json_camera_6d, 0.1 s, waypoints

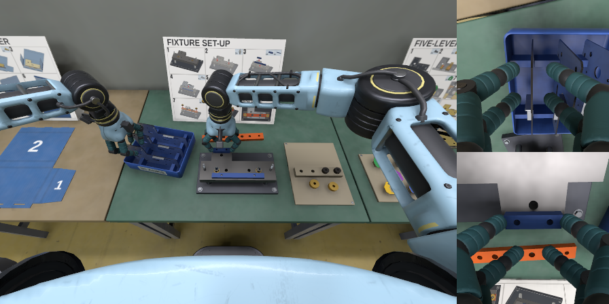R -21 -26 611, 0 53 85, -100 -1 0, 50, tips 18 -33 131, 19 34 131, -19 18 128, -19 -18 128. L -304 -20 585, 0 50 87, 21 -85 49, 25, tips 19 21 131, 19 -21 131, -19 -21 131, -19 20 131. Base. Head 0 58. Camera 588, 0 -53 -85
{"right": {"position": [-0.021, -0.026, 0.611], "rotation": [-0.009, 0.849, -0.529, -1.000, -0.010, 0.002], "gripper": 0.050, "thumb": [0.018, -0.033, 0.131], "index": [0.019, 0.034, 0.131], "middle": [-0.019, 0.018, 0.128], "ring": [-0.019, -0.018, 0.128]}, "left": {"position": [-0.304, -0.020, 0.585], "rotation": [-0.978, -0.180, 0.109, 0.210, -0.847, 0.489], "gripper": 0.025, "thumb": [0.019, 0.021, 0.131], "index": [0.019, -0.021, 0.131], "middle": [-0.019, -0.021, 0.131], "ring": [-0.019, 0.020, 0.131]}, "base": [0.000, 0.000, 0.000], "head": [0.001, 1.015]}

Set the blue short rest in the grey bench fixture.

{"right": {"position": [-0.021, -0.024, 0.614], "rotation": [-0.009, 0.854, -0.520, -1.000, -0.011, 0.000], "gripper": 0.035, "thumb": [0.018, -0.023, 0.130], "index": [0.019, 0.019, 0.129], "middle": [-0.019, 0.019, 0.129], "ring": [-0.019, -0.019, 0.129]}, "left": {"position": [-0.304, -0.020, 0.585], "rotation": [-0.978, -0.179, 0.108, 0.209, -0.846, 0.491], "gripper": 0.025, "thumb": [0.019, 0.021, 0.131], "index": [0.019, -0.021, 0.131], "middle": [-0.019, -0.021, 0.131], "ring": [-0.019, 0.021, 0.131]}, "base": [0.000, 0.000, 0.000], "head": [0.004, 1.014]}
